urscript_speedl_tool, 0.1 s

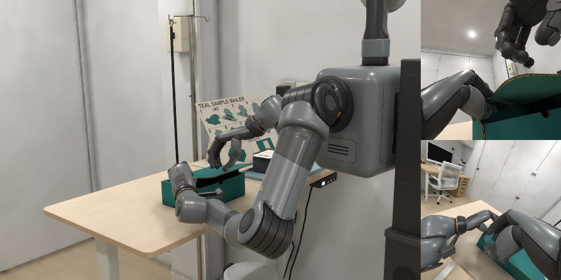R 22 352 1289, -28 96 -9, -85 -20 49, 17, tips 18 35 121, 26 72 124, 6 67 123, -15 71 121. L -79 406 1379, 9 35 93, 43 83 -35, 1, tips 13 -33 123, 24 -48 123, 6 -55 124, -14 -59 120. Base. Camera 1392, -1 21 98, 100 3 0

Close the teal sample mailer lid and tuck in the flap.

speedl(in_tool([0.002, -0.004, -0.006, 0.00, 0.00, 0.00]), a=5) # right
rq_move(177) # right
set_thumb([0.000, 0.000, 0.000]) # right
set_index([0.000, 0.000, 0.000]) # right
set_middle([0.000, 0.000, 0.000]) # right
set_ring([0.000, 0.000, 0.000]) # right
speedl(in_tool([0.000, 0.000, 0.000, 0.00, 0.00, 0.00]), a=5) # left
rq_move(253) # left
set_thumb([0.000, 0.000, 0.000]) # left
set_index([0.000, 0.000, 0.000]) # left
set_middle([0.000, 0.000, 0.000]) # left
set_ring([0.000, 0.000, 0.000]) # left
set_base([0.000, 0.000, 0.00])
